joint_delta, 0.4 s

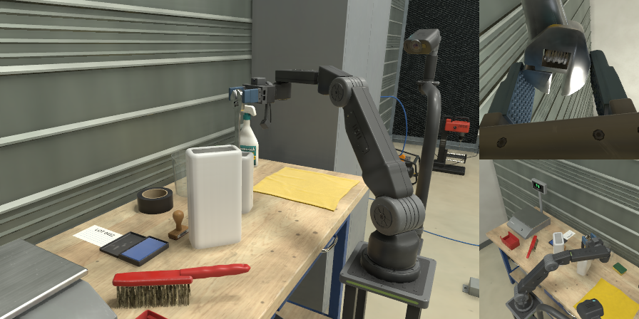R joints 34 33 59 90 104 -92, 492 -116 370, 34 94 0, -94 34 0, 55. Camera -98 863 520, 49 -82 -29, -86 -52 1

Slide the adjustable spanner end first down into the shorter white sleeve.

R500513564485499418491
